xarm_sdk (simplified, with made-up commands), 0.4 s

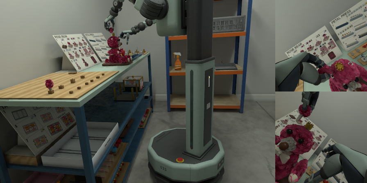R 648 -94 962, 28 42 -86, 78 43 46, 60, tips 12 -10 103, 13 89 104, 6 36 62, -8 34 55. L 610 51 1059, 11 -27 -96, -79 -60 8, 16, tips 13 -23 105, 21 -50 106, 6 -53 105, -8 -36 47. Base. Camera -654 1120 1026, 66 -69 -28, -73 -68 -7
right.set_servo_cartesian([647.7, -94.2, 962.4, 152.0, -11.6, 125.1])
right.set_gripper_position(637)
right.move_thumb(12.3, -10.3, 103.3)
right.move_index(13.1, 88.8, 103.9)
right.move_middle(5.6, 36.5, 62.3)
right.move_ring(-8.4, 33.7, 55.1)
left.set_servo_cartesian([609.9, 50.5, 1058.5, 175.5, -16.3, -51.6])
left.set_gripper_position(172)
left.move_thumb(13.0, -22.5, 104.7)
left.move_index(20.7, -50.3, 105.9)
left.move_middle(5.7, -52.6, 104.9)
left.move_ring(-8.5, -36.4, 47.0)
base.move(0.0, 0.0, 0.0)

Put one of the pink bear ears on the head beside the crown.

right.set_servo_cartesian([647.5, -93.9, 962.7, 152.0, -11.5, 125.1])
right.set_gripper_position(639)
right.move_thumb(12.3, -10.5, 103.4)
right.move_index(13.2, 88.9, 104.0)
right.move_middle(5.6, 36.4, 62.3)
right.move_ring(-8.5, 33.8, 54.5)
left.set_servo_cartesian([612.3, 45.2, 1052.4, 175.5, -16.6, -51.2])
left.set_gripper_position(20)
left.move_thumb(15.4, -43.0, 98.0)
left.move_index(18.2, -38.7, 101.7)
left.move_middle(5.2, -43.7, 101.0)
left.move_ring(-8.4, -36.5, 47.0)
